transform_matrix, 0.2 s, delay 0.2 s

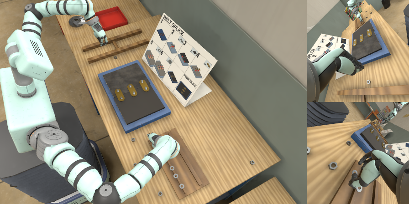R 485 -329 867, 0 0 -100, -1 100 0, 20, tips 13 17 90, 14 61 91, 6 36 62. L 470 270 1004, -1 1 -100, -42 91 1, 0, tips 11 -40 102, 18 -37 104, 3 -41 105. Base. Camera 290 -717 1887, 25 50 -83, 90 -44 0
right matrix: -1.000 -0.010 0.000 0.485 -0.010 1.000 -0.002 -0.329 0.000 -0.002 -1.000 0.867; gripper: 0.020; thumb: 0.013 0.017 0.090; index: 0.014 0.061 0.091; middle: 0.006 0.036 0.062
left matrix: -0.907 -0.421 -0.011 0.470 -0.421 0.907 0.008 0.270 0.007 0.012 -1.000 1.004; gripper: 0.000; thumb: 0.011 -0.040 0.102; index: 0.018 -0.037 0.104; middle: 0.003 -0.041 0.105
base: 0.000 0.000 0.000

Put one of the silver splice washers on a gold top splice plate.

right matrix: -1.000 -0.010 0.000 0.490 -0.010 1.000 -0.002 -0.333 0.000 -0.002 -1.000 0.864
left matrix: -0.907 -0.421 -0.011 0.470 -0.421 0.907 0.007 0.270 0.007 0.011 -1.000 1.004; thumb: 0.014 -0.047 0.099; index: 0.017 -0.033 0.102; middle: 0.004 -0.037 0.103
